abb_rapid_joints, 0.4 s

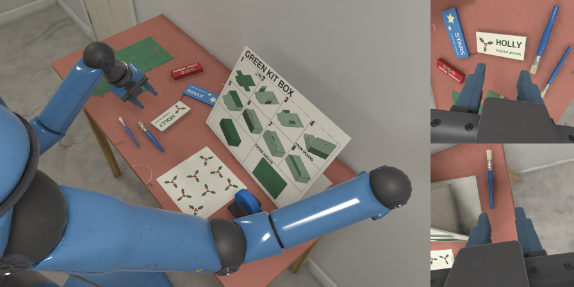R joints 22 36 75 17 -95 -16, 666 -386 172, 34 18 -92, 0 -98 -19, 36. L joints 3 -9 134 2 -100 -93, 436 229 162, 42 0 -91, -91 0 -42, 46. Torso joints 770. Camera 164 -470 919, 36 46 -81, 79 -61 0
T_ROB_R: MoveAbsJ [22.4,35.6,74.9,17.1,-95.3,-16.4], vmax, fine, tool0;
T_ROB_R: g_MoveTo 35.7;
T_ROB_L: MoveAbsJ [3.0,-8.8,134.2,1.5,-100.3,-92.5], vmax, fine, tool0;
T_ROB_L: g_MoveTo 45.9;
Set_torso [770.3];

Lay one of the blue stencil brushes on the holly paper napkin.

T_ROB_R: MoveAbsJ [22.4,35.7,75.8,17.2,-96.2,-16.2], vmax, fine, tool0;
T_ROB_R: g_MoveTo 45.7;
T_ROB_L: MoveAbsJ [3.0,-8.4,134.9,1.5,-101.5,-92.5], vmax, fine, tool0;
Set_torso [727.1];
